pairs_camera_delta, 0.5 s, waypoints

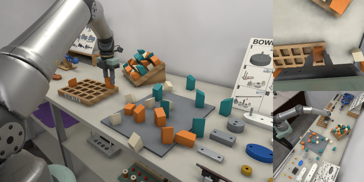R -136 -50 963, 4 92 40, 80 21 -56, 31. Base. Camera 406, -4 -91 -41

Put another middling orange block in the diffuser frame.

position x=+0 y=+5 z=+3 grip=+19 | base forward=+0 left=+0 turn_left=+0.0
